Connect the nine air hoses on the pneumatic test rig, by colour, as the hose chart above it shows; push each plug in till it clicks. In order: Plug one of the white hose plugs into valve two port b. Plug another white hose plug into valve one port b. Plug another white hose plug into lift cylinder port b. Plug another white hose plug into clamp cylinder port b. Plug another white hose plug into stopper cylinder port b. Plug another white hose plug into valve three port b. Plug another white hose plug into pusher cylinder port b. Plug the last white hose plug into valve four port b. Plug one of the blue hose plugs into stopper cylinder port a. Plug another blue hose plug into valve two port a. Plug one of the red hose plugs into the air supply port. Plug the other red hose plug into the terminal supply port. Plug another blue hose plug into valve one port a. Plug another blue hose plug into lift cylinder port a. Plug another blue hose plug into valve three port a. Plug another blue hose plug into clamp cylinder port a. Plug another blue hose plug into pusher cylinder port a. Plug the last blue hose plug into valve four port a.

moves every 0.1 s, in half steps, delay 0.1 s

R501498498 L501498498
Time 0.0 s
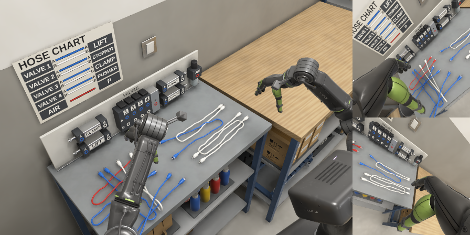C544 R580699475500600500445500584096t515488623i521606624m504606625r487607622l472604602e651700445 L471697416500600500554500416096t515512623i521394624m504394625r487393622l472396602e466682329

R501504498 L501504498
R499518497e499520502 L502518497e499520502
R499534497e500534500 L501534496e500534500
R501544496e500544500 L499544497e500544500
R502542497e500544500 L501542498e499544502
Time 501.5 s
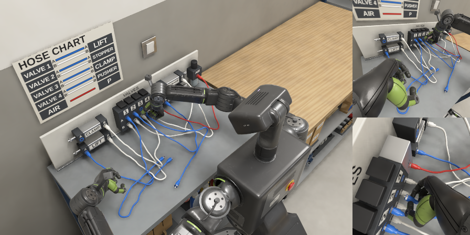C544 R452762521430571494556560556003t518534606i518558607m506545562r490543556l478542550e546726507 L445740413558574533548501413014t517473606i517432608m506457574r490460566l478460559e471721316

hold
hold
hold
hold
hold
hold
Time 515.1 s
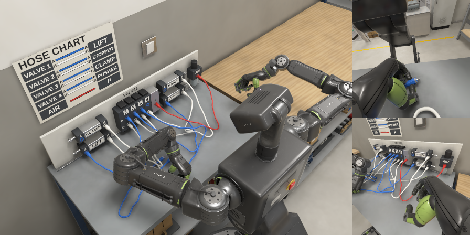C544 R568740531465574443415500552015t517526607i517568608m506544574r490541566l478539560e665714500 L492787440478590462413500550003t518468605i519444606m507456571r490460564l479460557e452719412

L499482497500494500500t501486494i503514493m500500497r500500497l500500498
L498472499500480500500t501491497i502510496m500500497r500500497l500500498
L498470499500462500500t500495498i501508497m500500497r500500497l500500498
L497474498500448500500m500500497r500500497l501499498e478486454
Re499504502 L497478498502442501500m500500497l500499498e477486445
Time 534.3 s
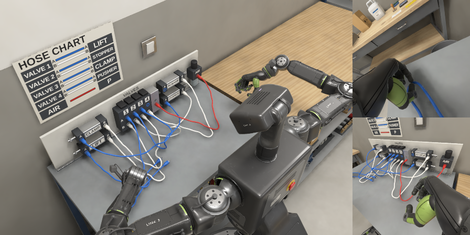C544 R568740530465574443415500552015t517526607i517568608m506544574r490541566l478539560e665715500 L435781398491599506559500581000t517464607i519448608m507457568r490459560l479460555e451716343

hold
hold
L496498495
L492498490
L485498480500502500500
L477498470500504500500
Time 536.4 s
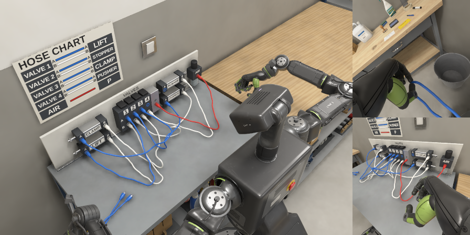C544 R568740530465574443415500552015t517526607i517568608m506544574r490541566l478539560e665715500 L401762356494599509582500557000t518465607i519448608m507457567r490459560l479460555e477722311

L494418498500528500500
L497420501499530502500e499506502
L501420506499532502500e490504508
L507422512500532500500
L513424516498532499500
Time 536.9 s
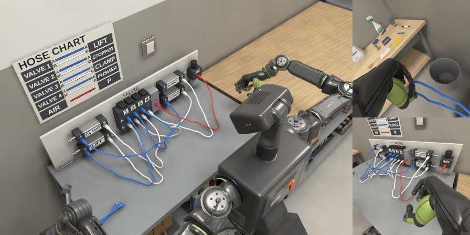C544 R568740530465574443415500552015t517526607i517568608m506544574r490541566l478539560e665715500 L400740356496599510595500532000t518465607i519448608m507457567r490459560l479460555e476723312

L519426522500532500500
L521426529500536500500
L525428531500536500500
L526430533500536500500
L528430534500536500500
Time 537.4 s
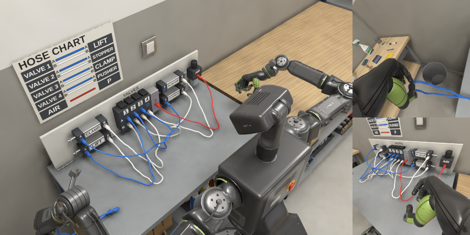C544 R568740530465574443415500552015t517526607i517568608m506544574r490541566l478539560e665715500 L406720363500599511600500500000t518465607i519448608m507457567r490459560l479460555e471720316

L530432535498538499500
L531436536500540500500
L533438540501542498500
L538440543501544498500
L539442542500544500500
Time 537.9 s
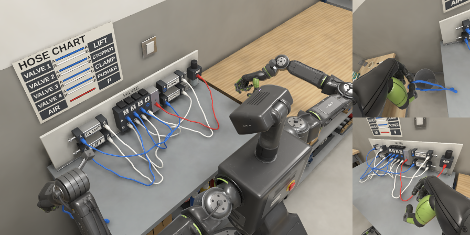C544 R568740530465574443415500552015t517526607i517568608m506544574r490541566l478539560e665715500 L415702373504599510593500463000t518465607i519448608m507457567r490459560l479460555e463713324

L538444540500544500500
L536450539500540500500e482464529
L529460532500532500500
L522468525500526500500
L513480516499516497500
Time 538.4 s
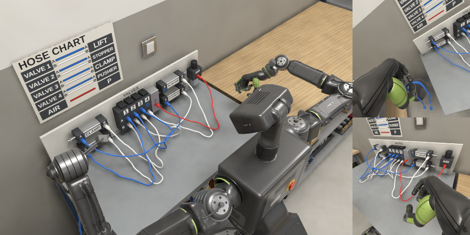C544 R568740530465574443415500552015t517526607i517568608m506544574r490541566l478539560e665715500 L424689383507599508573500432000t518464607i519448608m507457567r490459560l479460555e458705331

L508486510501508498500
hold
L500498500500502500500
hold
hold
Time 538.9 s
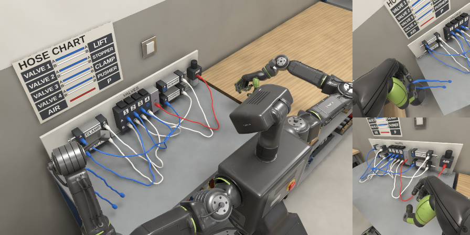C544 R568740530465574443415500552015t517526607i517568608m506544574r490541566l478539560e665715500 L426687385508599507569500427000t518464607i519448608m507457567r490459560l479460555e458704332

hold
hold
hold
hold
hold
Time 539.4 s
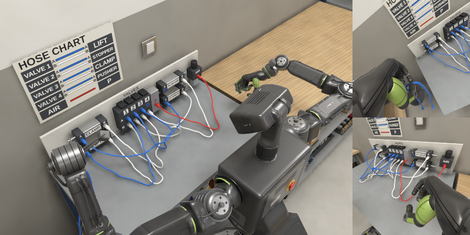C544 R568740530465574443415500552015t517526607i517568608m506544574r490541566l478539560e665715500 L425687385508599507569500427000t518464607i519448608m507457567r490459560l479460555e458704332

hold
hold
hold
hold
hold
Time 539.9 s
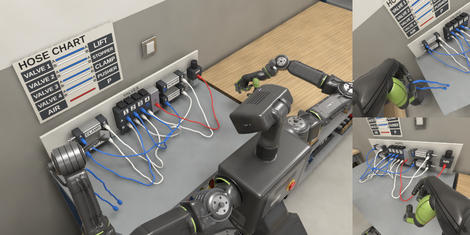C544 R568740530465574443415500552015t517526607i517568608m506544574r490541566l478539560e665715500 L425687385508599507569500427000t518464607i519448608m507457567r490459560l479460555e458704332

hold
hold
hold
hold
hold
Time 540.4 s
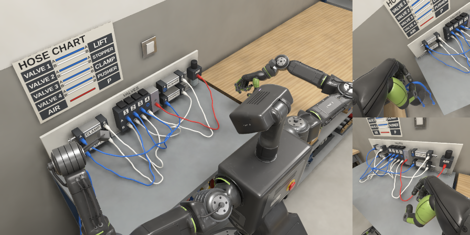C544 R568740530465574443415500552015t517526607i517568608m506544574r490541566l478539560e665715500 L425687385508599507569500427000t518464607i519448608m507457567r490459560l479460555e458704332

hold
hold
hold
hold
hold
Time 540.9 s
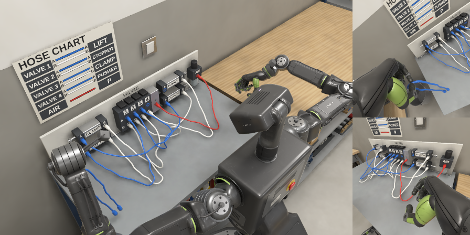C544 R568740530465574443415500552015t517526607i517568608m506544574r490541566l478539560e665715500 L425687385508599507569500427000t518464607i519448608m507457567r490459560l479460555e458704332

hold
hold
hold
hold
hold
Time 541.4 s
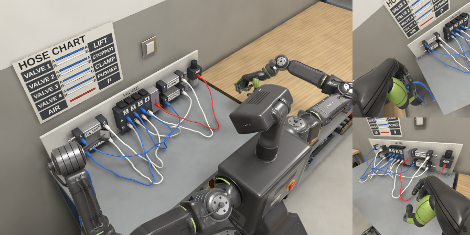C544 R568740530465574443415500552015t517526607i517568608m506544574r490541566l478539560e665715500 L425687385508599507569500427000t518464607i519448608m507457567r490459560l479460555e458704332

hold
hold
hold
hold
hold
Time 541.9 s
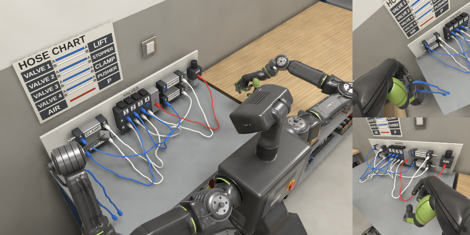C544 R568740530465574443415500552015t517526607i517568608m506544574r490541566l478539560e665715500 L426687385508599507569500427000t518464607i519448608m507457567r490459560l479460555e458704332

hold
hold
hold
hold
hold
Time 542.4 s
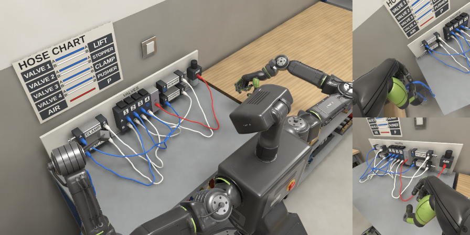C544 R568740530465574443415500552015t517526607i517568608m506544574r490541566l478539560e665715500 L425687385508599507569500427000t518464607i519448608m507457567r490459560l479460555e458704332

hold
hold
hold
hold
hold
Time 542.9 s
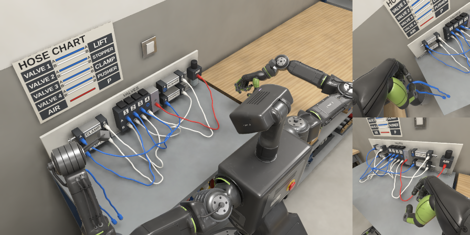C544 R568740530465574443415500552015t517526607i517568608m506544574r490541566l478539560e665715500 L426687385508599507569500427000t518464607i519448608m507457567r490459560l479460555e458704332

hold
hold
hold
hold
hold
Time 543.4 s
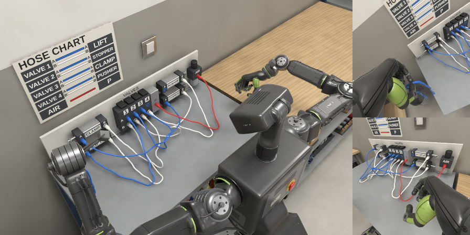C544 R568740530465574443415500552015t517526607i517568608m506544574r490541566l478539560e665715500 L425687385508599507569500427000t518464607i519448608m507457567r490459560l479460555e458704332

hold
hold
hold
hold
hold
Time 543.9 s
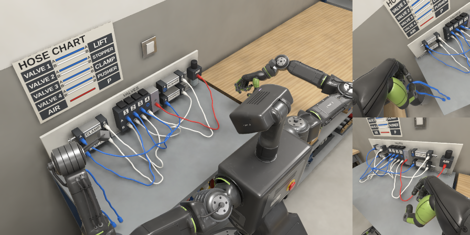C544 R568740530465574443415500552015t517526607i517568608m506544574r490541566l478539560e665715500 L426687385508599507569500427000t518464607i519448608m507457567r490459560l479460555e458704332

hold
hold
hold
hold
hold
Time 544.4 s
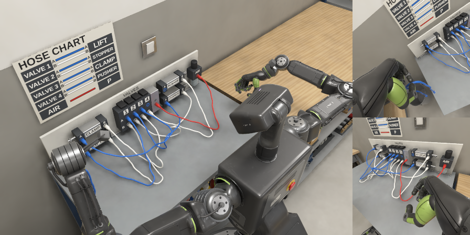C544 R568740530465574443415500552015t517526607i517568608m506544574r490541566l478539560e665715500 L425687385508599507569500427000t518464607i519448608m507457567r490459560l479460555e458704332

hold
hold
hold
hold
L503498502
